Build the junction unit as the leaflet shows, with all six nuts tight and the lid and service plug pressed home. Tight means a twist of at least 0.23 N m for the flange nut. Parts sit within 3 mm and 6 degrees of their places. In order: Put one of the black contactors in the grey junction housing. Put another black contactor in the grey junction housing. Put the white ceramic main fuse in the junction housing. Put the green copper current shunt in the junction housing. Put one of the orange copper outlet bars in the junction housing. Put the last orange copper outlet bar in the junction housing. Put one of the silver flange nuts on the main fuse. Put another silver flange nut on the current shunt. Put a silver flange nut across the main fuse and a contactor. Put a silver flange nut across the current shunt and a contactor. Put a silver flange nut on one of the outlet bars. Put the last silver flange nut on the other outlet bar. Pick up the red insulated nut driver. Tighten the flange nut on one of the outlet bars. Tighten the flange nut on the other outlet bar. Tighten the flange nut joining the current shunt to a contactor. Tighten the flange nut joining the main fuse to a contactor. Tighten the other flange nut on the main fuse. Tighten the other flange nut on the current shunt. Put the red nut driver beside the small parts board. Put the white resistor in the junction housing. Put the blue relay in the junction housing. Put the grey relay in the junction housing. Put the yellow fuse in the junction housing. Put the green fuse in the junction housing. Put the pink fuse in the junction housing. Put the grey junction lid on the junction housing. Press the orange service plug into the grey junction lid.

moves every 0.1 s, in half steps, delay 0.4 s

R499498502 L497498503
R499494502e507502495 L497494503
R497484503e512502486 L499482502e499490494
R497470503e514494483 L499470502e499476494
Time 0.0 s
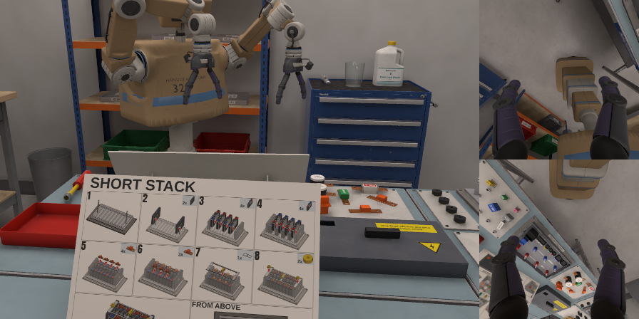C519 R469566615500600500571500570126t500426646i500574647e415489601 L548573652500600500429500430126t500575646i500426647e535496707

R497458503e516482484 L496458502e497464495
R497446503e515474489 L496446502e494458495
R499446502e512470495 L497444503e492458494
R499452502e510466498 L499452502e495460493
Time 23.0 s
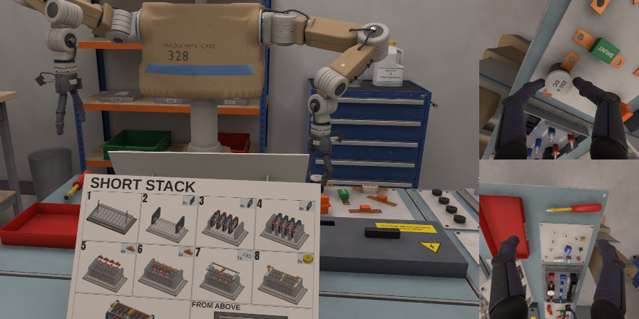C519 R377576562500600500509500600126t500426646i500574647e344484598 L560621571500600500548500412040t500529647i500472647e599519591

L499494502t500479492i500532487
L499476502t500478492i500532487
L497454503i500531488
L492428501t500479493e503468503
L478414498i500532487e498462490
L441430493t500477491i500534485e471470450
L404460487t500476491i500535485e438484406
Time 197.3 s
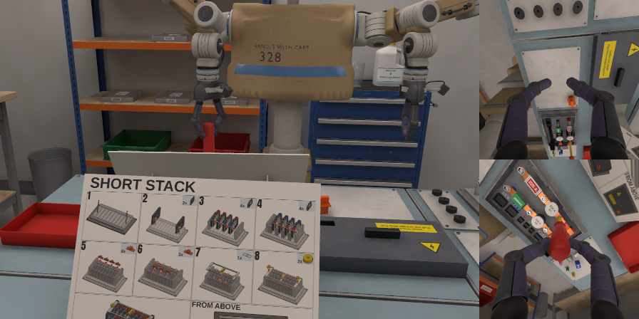C519 R478578545500600500424500435023t500481645i500520646e445478580 L614576538500600500486500401024t500520646i500480646e655489567

R499498504499608502500
R500498503500608500500
R499498502500608500500
R497498503500608500500
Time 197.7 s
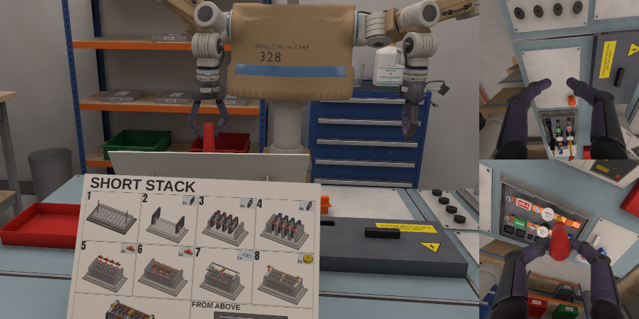C519 R478578545500600500400500496023t500481645i500520646e442482580 L614576538500600500486500401024t500520646i500480646e655489567

R499498504500610500500e501512496
R500498503500608500500
R500496503500586500500
R499496504500540500500
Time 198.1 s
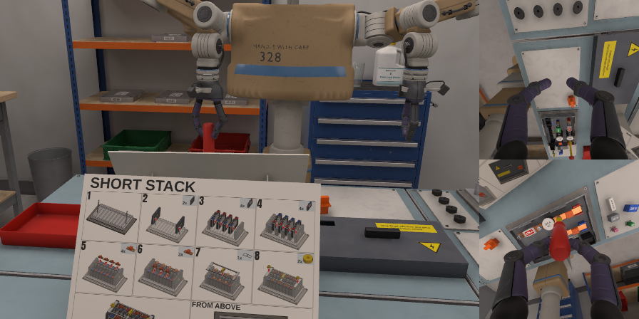C519 R478578545500600500429500570023t500481645i500520646e441486579 L614576538500600500486500401024t500520646i500480646e655489567

hold
hold
R500496503500538500500
R500496503500576500500e508498496
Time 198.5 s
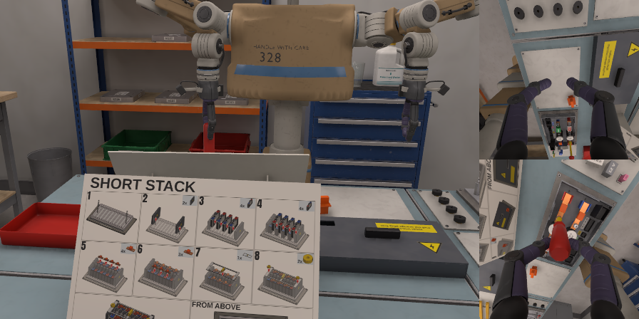C519 R478578545500600500479500598023t500481645i500520646e440488579 L613576538500600500486500401024t500520646i500480646e655489567

R499498502500588500500
R497496503500588500500
R499496504500586500500e505502497
R500498503500584500500e508490499
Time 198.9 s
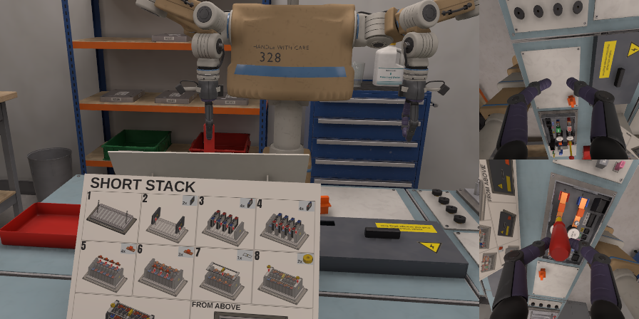C519 R478578545500600500507500600023t500481645i500520646e440488579 L613576538500600500486500401024t500520646i500480646e655489567

R500496503500578500500
R499496504500574500500
R497498503500568500500e503506497
R499496502500562500500e508490499
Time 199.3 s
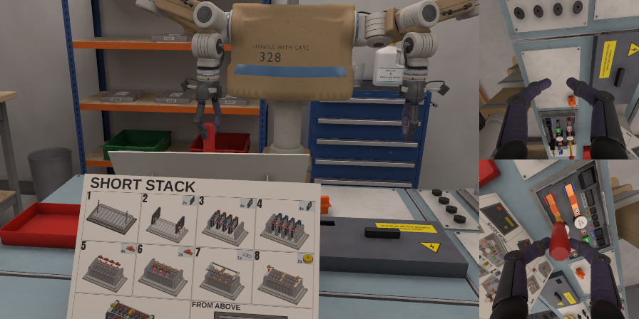C519 R478578545500600500566500575023t500481645i500520646e440487579 L613576538500600500486500401024t500520646i500480646e655489567

R500496503500556500500
R500496503500548500500
R497496503500530500500
hold
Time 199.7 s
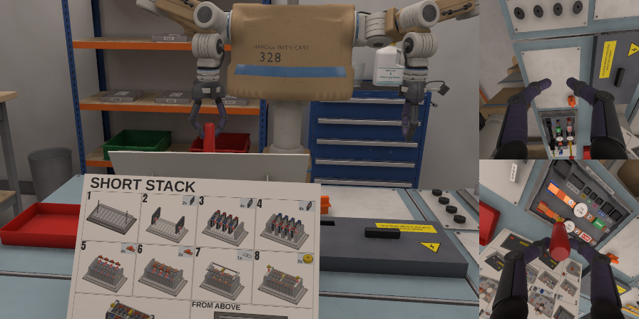C519 R478578545500600500594500533023t500481645i500520646e441487579 L613576538500600500486500401024t500520646i500480646e655489567

hold
R500496503
R500496503500506500500
R500496503500534500500
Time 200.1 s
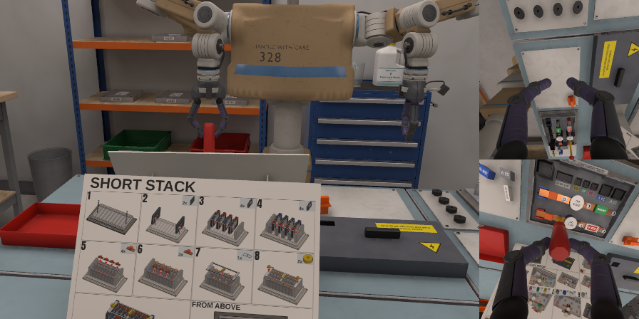C519 R477578545499600500599500510023t500481645i500520646e440488578 L613576538500600500486500401024t500520646i500480646e655489567

R500496503500562500500e503498500
R499496504500572500500e504490501
R499496504500574500500
R500496503500570500500
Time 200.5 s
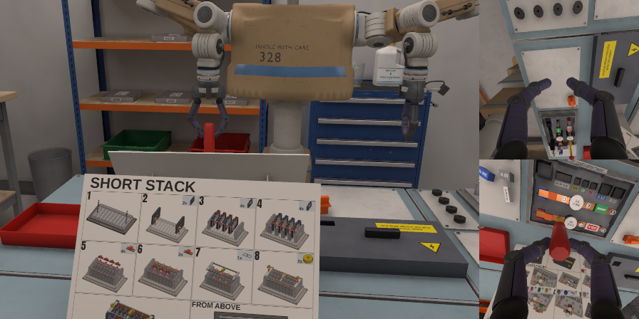C519 R478578545500600501600500500023t500481645i500520646e440489578 L613576538500600500486500401024t500520646i500480646e655489567

R499496502500562500500e503506497
R499496502498556499500e504492501
R500496503498548499500
R500496503500530500500
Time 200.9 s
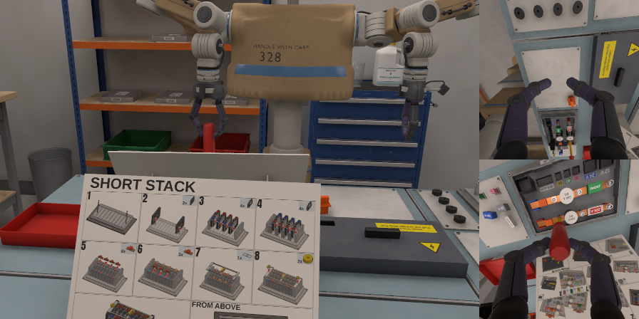C519 R478578545500600501587501450023t500481645i500520646e440488578 L613576538500600500486500401024t500520646i500480646e655489567

hold
hold
hold
hold
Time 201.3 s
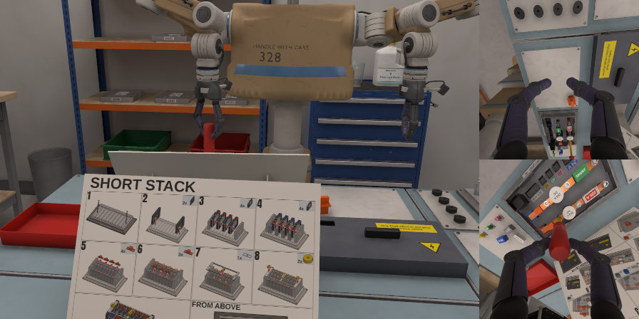C519 R478578545500600500567500426023t500481645i500520646e440488579 L613576538500600500486500401024t500520646i500480646e655489567

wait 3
R500494503500486500500
R500494503500468500500
R500490503500476500500
R500482503
R500478503e507482504
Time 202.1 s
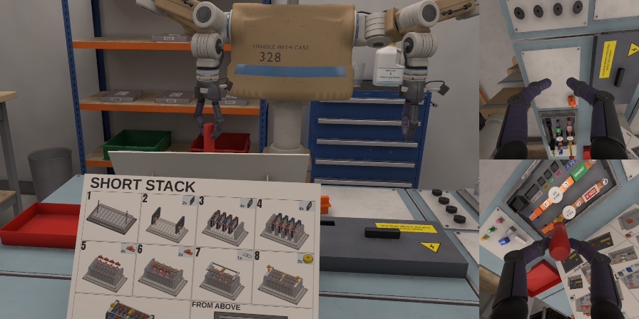C519 R478578545500600501568500427023t500481645i500520646e440487579 L613576538500600500486500401024t500520646i500480646e655489567

R499478504
R497482503
hold
hold
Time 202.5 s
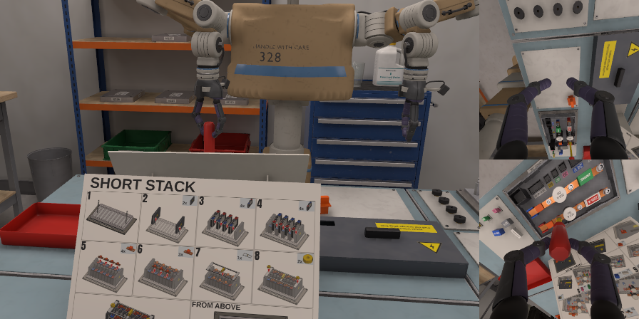C519 R478576545500600501578500437023t500481645i500520646e441485579 L613576538500600500486500401024t500520646i500480646e655489567

hold
hold
hold
R499498504
